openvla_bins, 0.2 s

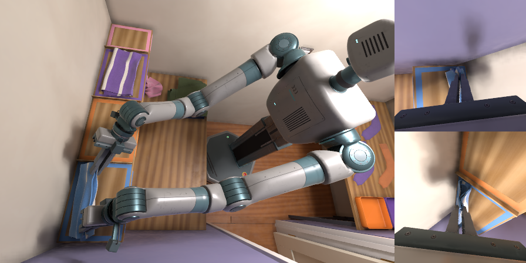R -362 139 671, -61 76 24, 63 28 72, 10. L -362 311 605, -74 49 47, -64 -27 -72, 6. Base. Camera 1202, 17 -34 -92

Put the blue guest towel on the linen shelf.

135 133 139 128 139 124 11 135 132 140 130 141 125 8 128 128 128
